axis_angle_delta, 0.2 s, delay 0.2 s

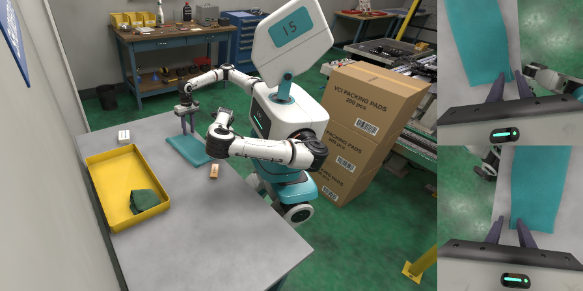R 395 -350 842, -4 13 -99, 91 42 2, 38. L 288 -138 843, 9 -15 -98, -91 -42 -2, 31. Base. Camera 511 767 1636, -20 -76 -62, -98 21 6

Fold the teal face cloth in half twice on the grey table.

right position: -0.8 -0.4 0.0
left position: -0.7 -0.4 0.0; rotation: -0.39 0.92 0.09 0.2; gripper: 3.8
base: 0.0 0.0 0.0
